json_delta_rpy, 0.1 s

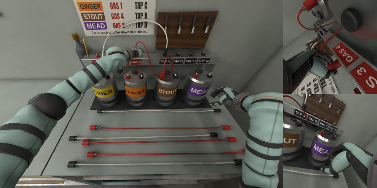R 533 -340 170, 35 27 -90, 89 -40 23, 34, tips 13 16 105, 17 63 106, 3 63 105. L 809 13 278, 97 13 -22, -13 99 -1, 16, tips 13 -24 104, 19 -52 105, 4 -53 105. Base. Head 0 32. Camera 217 -20 531, 70 1 -71, 0 -100 -2

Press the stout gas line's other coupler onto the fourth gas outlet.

{"left": {"position": {"x": 0.6, "y": 0.6, "z": 0.9}, "grip": 0.01}}
